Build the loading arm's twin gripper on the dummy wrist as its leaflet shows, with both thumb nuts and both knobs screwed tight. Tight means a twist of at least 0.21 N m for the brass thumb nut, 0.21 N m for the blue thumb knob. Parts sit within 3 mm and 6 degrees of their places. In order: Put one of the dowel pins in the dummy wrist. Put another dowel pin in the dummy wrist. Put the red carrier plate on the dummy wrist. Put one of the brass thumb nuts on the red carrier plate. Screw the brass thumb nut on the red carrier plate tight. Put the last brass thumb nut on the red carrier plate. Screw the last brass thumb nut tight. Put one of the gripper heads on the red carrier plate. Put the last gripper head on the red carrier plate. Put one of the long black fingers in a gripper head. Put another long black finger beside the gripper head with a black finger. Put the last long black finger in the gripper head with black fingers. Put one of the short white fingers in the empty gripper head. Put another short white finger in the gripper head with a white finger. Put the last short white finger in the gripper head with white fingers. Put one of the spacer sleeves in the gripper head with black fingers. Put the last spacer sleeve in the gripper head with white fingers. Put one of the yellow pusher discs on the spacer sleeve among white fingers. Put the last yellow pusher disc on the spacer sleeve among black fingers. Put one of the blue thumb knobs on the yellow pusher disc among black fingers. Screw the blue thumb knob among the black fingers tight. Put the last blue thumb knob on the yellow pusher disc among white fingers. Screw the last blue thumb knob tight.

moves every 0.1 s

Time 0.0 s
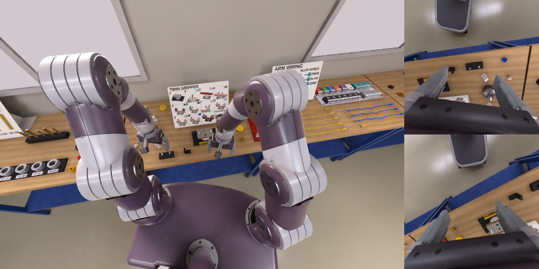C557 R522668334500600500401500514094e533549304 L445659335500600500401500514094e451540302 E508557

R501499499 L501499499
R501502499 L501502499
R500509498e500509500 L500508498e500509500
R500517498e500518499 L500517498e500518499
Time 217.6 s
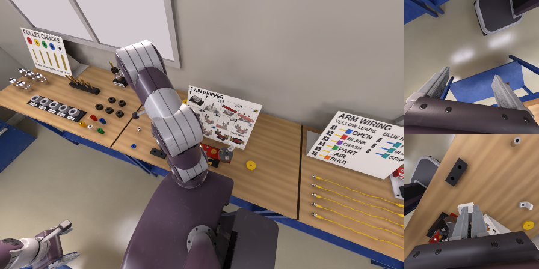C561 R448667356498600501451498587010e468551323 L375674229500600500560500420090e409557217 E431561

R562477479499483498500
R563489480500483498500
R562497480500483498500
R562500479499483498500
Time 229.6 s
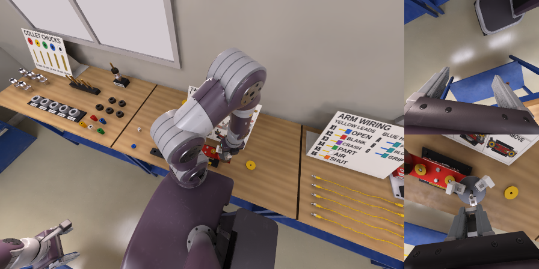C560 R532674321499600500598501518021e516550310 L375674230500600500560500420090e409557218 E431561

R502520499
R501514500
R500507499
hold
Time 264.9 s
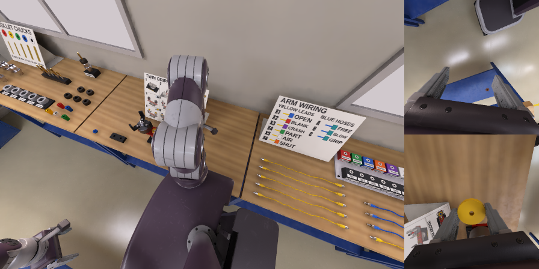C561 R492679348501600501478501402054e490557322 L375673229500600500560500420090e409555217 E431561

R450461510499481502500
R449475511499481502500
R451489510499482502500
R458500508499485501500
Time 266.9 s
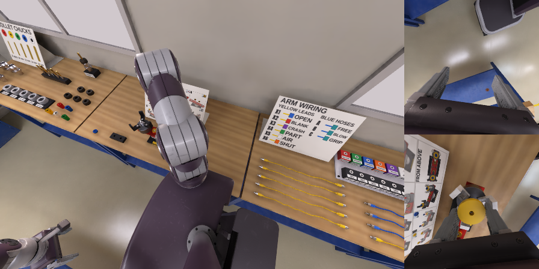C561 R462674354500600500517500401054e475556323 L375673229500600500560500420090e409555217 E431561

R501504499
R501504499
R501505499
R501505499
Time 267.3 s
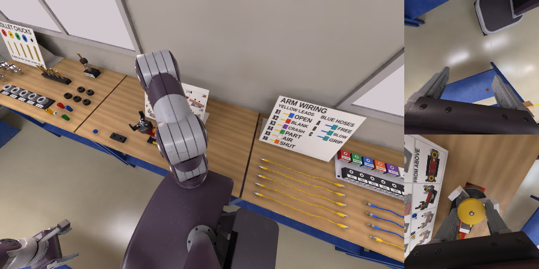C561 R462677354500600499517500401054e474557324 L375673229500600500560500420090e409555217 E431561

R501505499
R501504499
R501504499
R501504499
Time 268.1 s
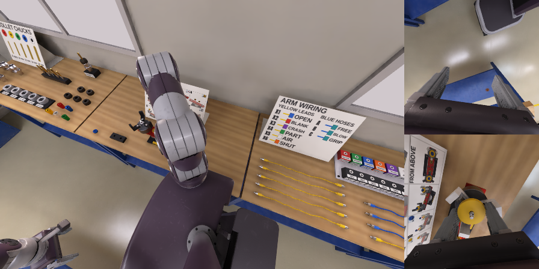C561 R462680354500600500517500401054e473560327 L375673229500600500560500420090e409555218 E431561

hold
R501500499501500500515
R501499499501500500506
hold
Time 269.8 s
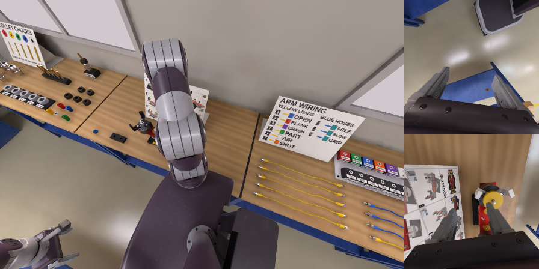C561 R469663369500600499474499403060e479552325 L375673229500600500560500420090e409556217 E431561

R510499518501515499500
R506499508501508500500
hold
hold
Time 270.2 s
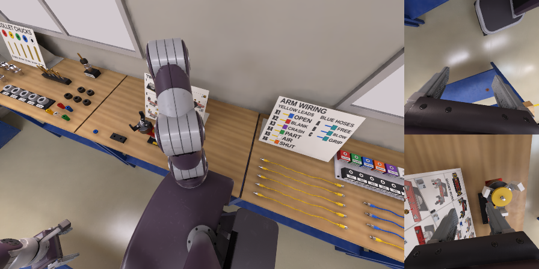C561 R471663373500600500464500407060e480553328 L375673229500600500560500420090e409556217 E431561

hold
hold
B504500500
B511500500
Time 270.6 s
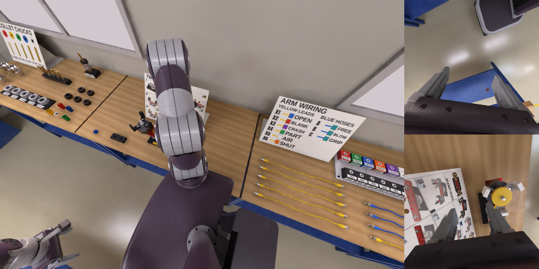C561 R471663373499600500465500407060e480553328 L375673229500600500560500420090e409556217 E431561

B519500500
B526500500
B534500500
B541499501
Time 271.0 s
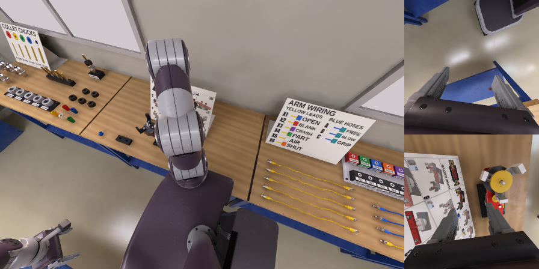C560 R471663373499600500465500407060e482553328 L375673230500600500560500420090e410556217 E431561

B547499501
B551500500
B557500500
B561499501
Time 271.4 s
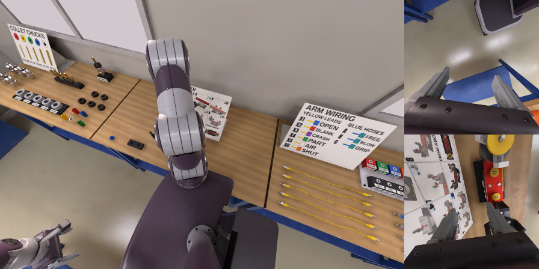C561 R471663373500600500465500407060e483553327 L375673229500600500560500420090e412556216 E431561

B564499501
B568499501
B567500500
B567500500
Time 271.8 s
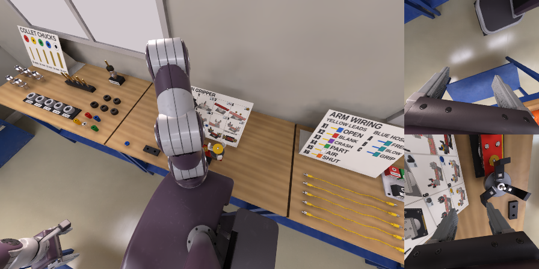C561 R471663372500600500465500407060e484553326 L375673229500600500560500420090e413556215 E431561

B567499501
B567499501
B565499500
B561500500
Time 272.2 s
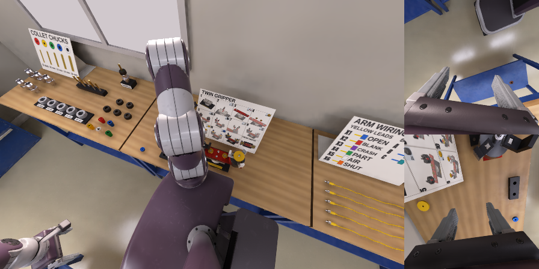C561 R471663372500600500465500407060e484553327 L375673229500600500560500420090e413556216 E431561

B557500501
B552500501
B546499500
B540499500
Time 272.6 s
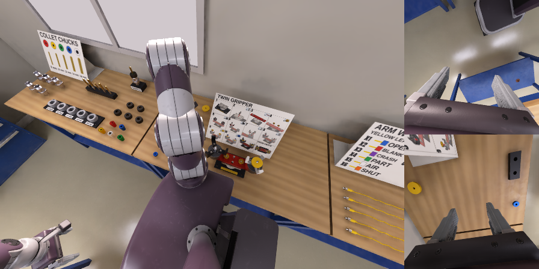C561 R472663372500600500465500407060e483553327 L376673229500600500560500420090e412556216 E431561

B533500501
B526500501
B519500500
B511500500
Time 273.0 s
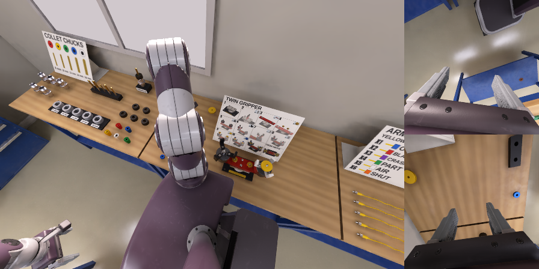C561 R472663372500600500465500407060e482553327 L376673229500600500560500420090e411556217 E431561

hold
hold
R507504503500504500500
R511510510500509500500
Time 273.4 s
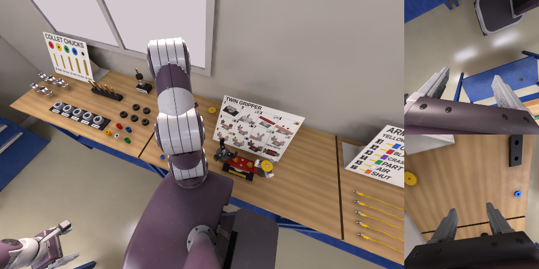C560 R473664374500600500461500408060e480553329 L375673229500600500560500420090e409556218 E431561

R519521520500517500500
R528530528500524500500
R537539534500529500500
R541544536501532500500
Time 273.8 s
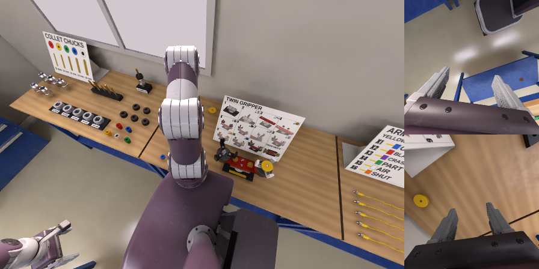C561 R486679386499600499430499429060e486564342 L375673229500600500560500420090e409556217 E431561

R542546536501533499500
R541547537501533499500
R540543539502531499500
R538536539502527499510
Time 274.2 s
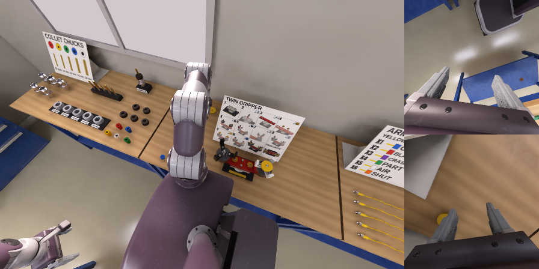C561 R502699403499600499405499468060e496586356 L375673229500600500560500420090e409556217 E431561

R534528538502520499500
R530521536502513499500
R524514531
R518509527
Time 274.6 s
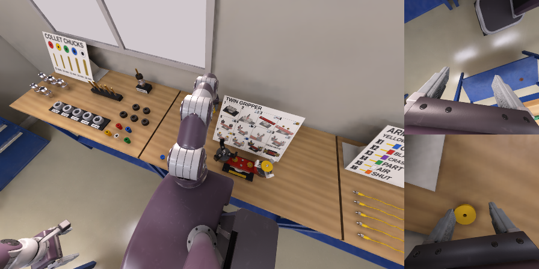C561 R514707418499600499401499484070e503606363 L375673229500600500560500420090e409556217 E431561

R512505520
R507502512e503515505 Le500499501
R503500505
hold
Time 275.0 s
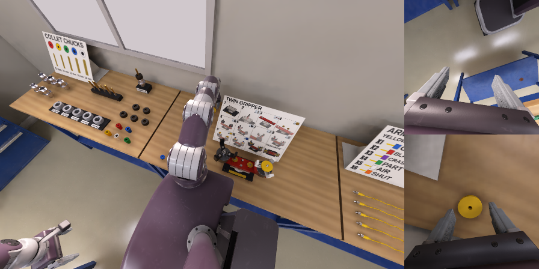C561 R516709422500600500401500484070e504614365 L375673229500600500560500420090e409556217 E431561

hold
hold
R500499500500501500500
hold
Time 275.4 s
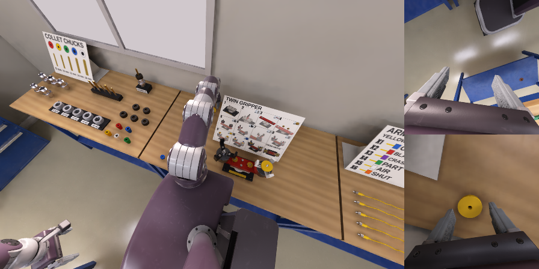C561 R516709423500600500401500485070e504614365 L375673229500600500560500420090e409556217 E431561

R502500499
R503501499
R503507500e502507502 Le499500500
R502512500e502513502 Le499500501
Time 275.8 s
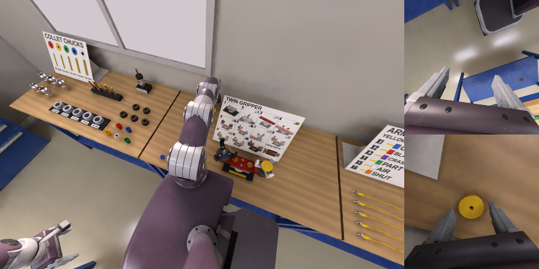C561 R517711423500600500401500485070e505616366 L375673229500600500560500420090e409556217 E431561

R501513499
R500508499
R500504499
hold
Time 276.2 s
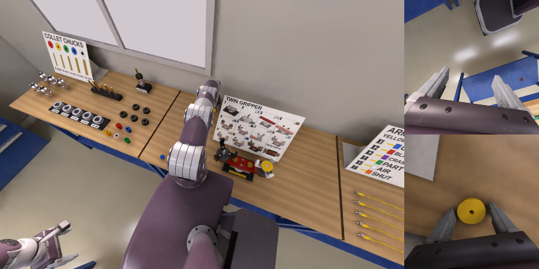C561 R517715423500600500401500485070e505620365 L375673229500600500560500420090e408555217 E431561

hold
R500498499501500500460
R501498499500500500460
R501498499500500500460
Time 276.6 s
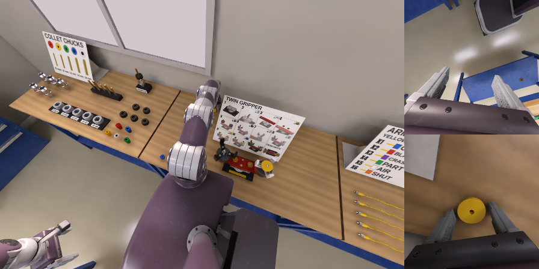C561 R517714423500600500401500485070e505620365 L375673229500600500560500420090e408556217 E431561

hold
R500499499500500500460
R500499499500500500490
R500499499500500500490
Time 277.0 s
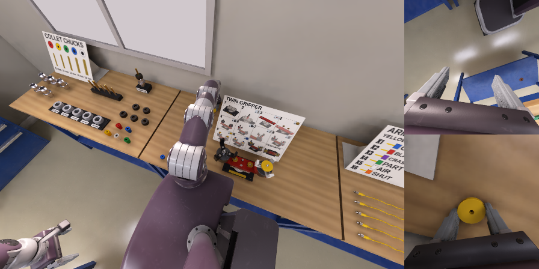C561 R517714423500600500401500485054e505621365 L375673229500600500560500420090e408556217 E431561

R500499498500500500490
hold
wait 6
R499499498
hold
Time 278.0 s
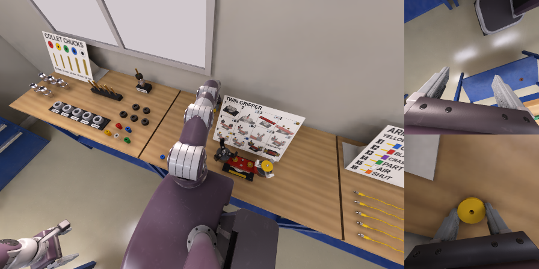C561 R517714423500600500401500485054e505620365 L375673229500600500560500420090e408556217 E431561

R500499499
hold
R500498499
R500495498
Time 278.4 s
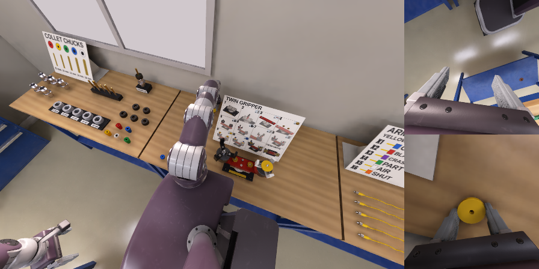C561 R517714423500600500401500485054e505620365 L375673229500600500560500420090e408556217 E431561

R500491498
R498488496
R494489492
R488493484
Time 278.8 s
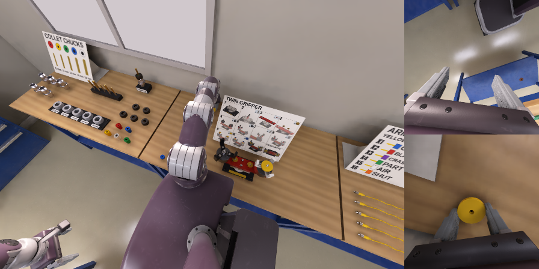C561 R516711422500600500401500485054e504614366 L375673229500600500560500420090e408556217 E431561

R482496477
R478492468500501501500
R476485459500502501500
R477473450499505500500e488444487 Le501500500
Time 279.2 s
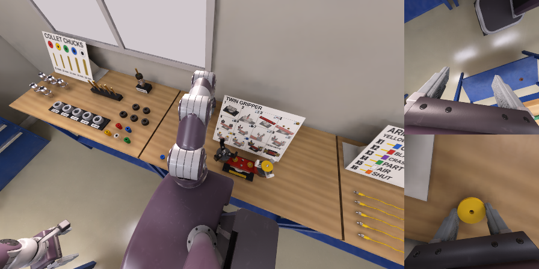C561 R507708409500600501401500486054e500598363 L375673229500600500560500420090e408556217 E431561

R479461441499508500500
R486453438499509501500
R493449437498509501500
R499446439498510501500
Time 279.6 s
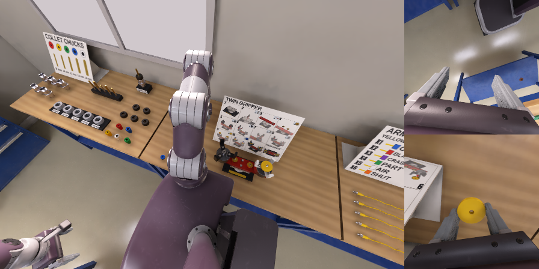C561 R501690384500600502400500499054e496571351 L375674229500600500560500420090e409557217 E431561

R504447439498511500500
R511456441497511500500
R518465442498511500500
R524478443498510500500
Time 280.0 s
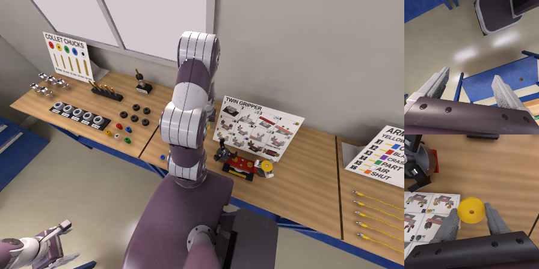C561 R505671359500600502401500515054e498550330 L375674229500600500560500420090e409557217 E431561

R528489445498510500500
R534495447498510500500
R538499450499510500500
R536504459499509499500
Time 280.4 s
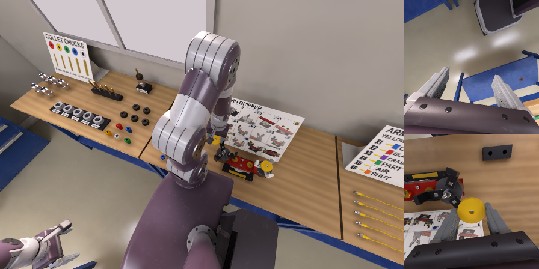C561 R518668337499600501404498529054e506545316 L375674229500600500560500420090e409557217 E431561

R532508468499507499500
R521510481498504499500
R511509491499502499500
R505505496499501499500
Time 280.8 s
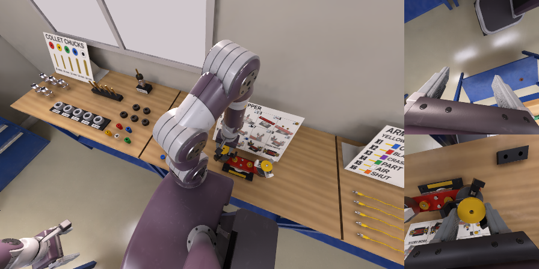C561 R527672328499600500406499535054e513548314 L375674229500600500560500420090e408557218 E431561

R502501499
hold
hold
hold
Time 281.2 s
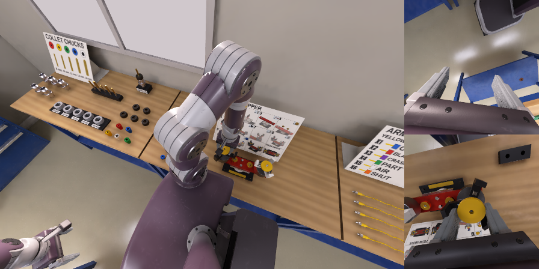C561 R528673327500600500407500536054e514548314 L375674229500600500560500420090e409557217 E431561

hold
hold
R501500501
hold
R500499500
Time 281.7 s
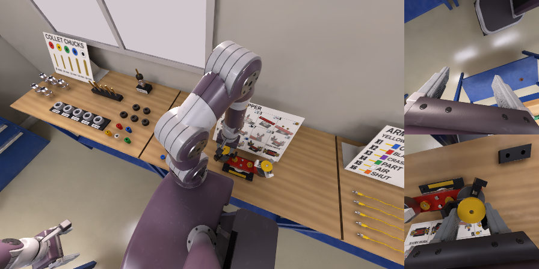C561 R528673328500600500407500536054e514548314 L375674229500600500560500420090e409557217 E431561

hold
hold
R501501500
R502503500
R502504500
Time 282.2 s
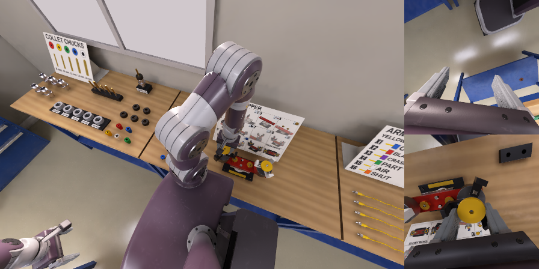C561 R528674328500600500407500536054e515549315 L375674229500600500560500420090e409557217 E431561

R502504500
R501503500
R500503499
R500503499
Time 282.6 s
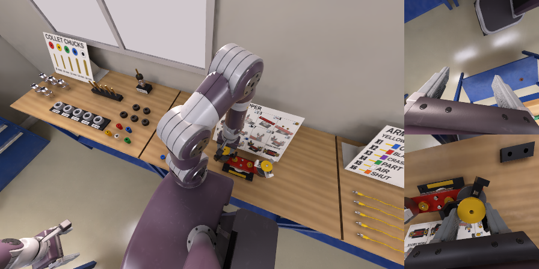C561 R528676328500600500407500536054e516550316 L375674229500600500560500420090e409557217 E431561

R500503500
R500504500
R500505499
R500505499
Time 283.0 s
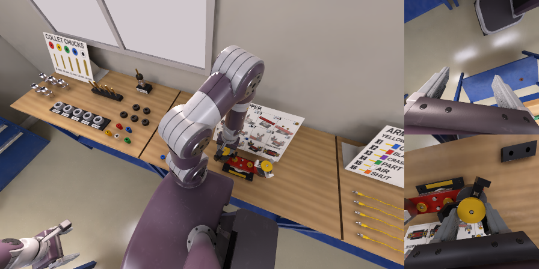C561 R529678328500600500407500536054e517552317 L375674229500600500560500420090e409557217 E431561

R500505499
R500505499
R500505499
R500505500
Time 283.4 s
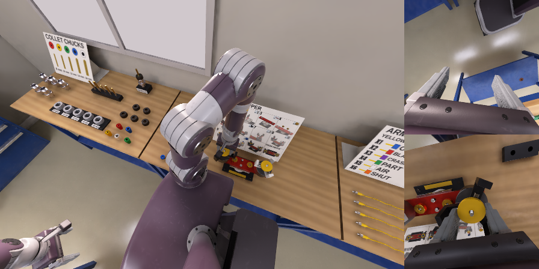C561 R529680328500600500407500536054e519554319 L375674229500600500560500420090e409557217 E431561

R500503500
R500502500
hold
R500502499
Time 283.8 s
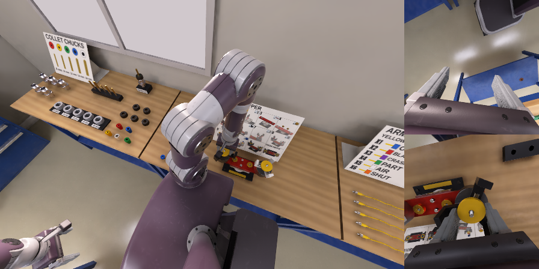C561 R529681328500600500407500536054e520555320 L375674230500600500560500420090e409557218 E431561

hold
hold
R500501499500500500514
R500500499500500500506
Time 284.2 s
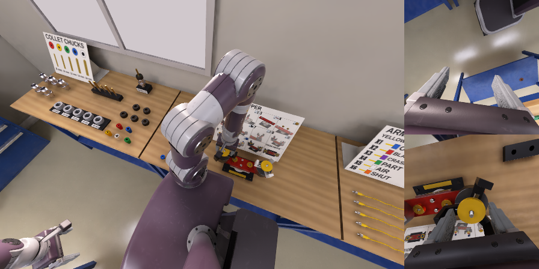C561 R529681328500600500407500536068e519555319 L375674229500600500560500420090e409557218 E431561

hold
hold
hold
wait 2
R500494500
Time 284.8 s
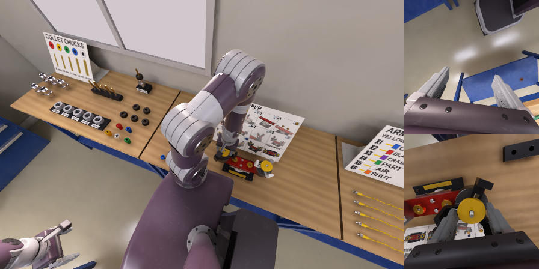C561 R529681328500600500407500536060e519555319 L375674229500600500560500420090e409557217 E431561

R499486500500499500484
R492475505500495500500
R482468511500490500500
R467472519500481500500
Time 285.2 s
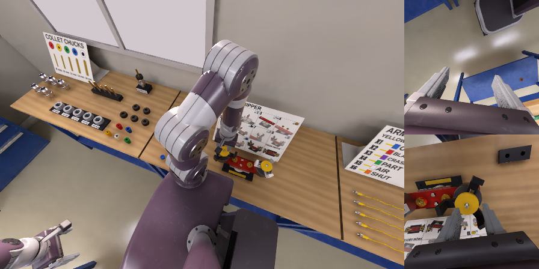C561 R525671331500600500404500529044e511547315 L375674229500600500560500420090e408557217 E431561

R453481525500472501500
R443490526500467501500
R441498523500465501500
R439508517500464502500
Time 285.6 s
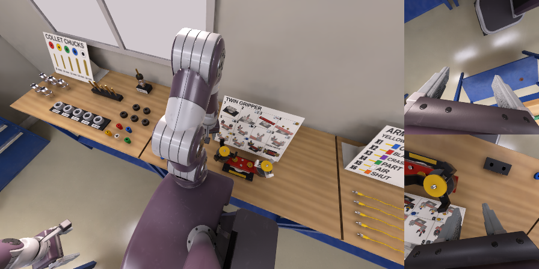C561 R503666341502600500401502484044e496544318 L375674229500600500560500420090e409557217 E431561

R438516512501464502500
R439526506501464502500
R439536500500464502500
R439543494500464502500e453538518 Le499500500
